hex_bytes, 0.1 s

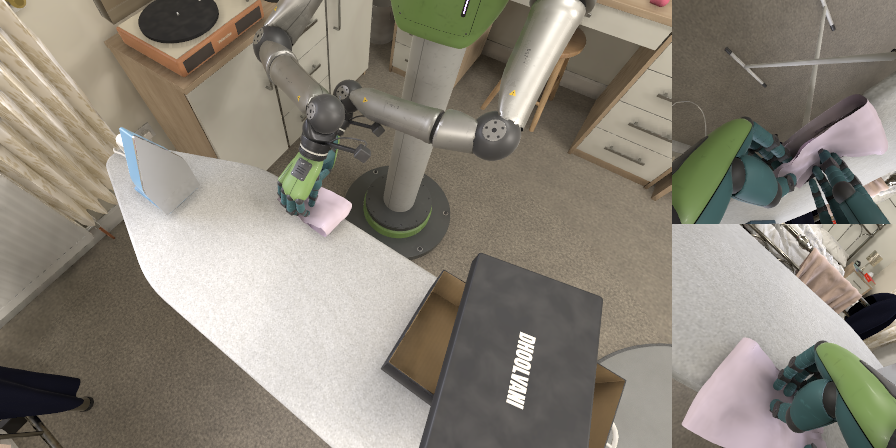R -82 693 405, 0 100 1, -60 1 -80, 11, tips 15 34 124, 22 59 126, 4 60 125, -13 60 122, -27 62 110. L -90 691 472, -60 1 -80, 1 -100 -2, 5, tips 15 -37 124, 21 -56 126, 4 -57 125, -13 -57 122, -27 -57 109. Camera 1588, -2 89 46, 100 2 0

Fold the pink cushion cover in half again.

800800800800800800E14800800800800800800800800800800800800800800800800800800800800800D6180080080080280C7FB8008008008007EC8078027EC800
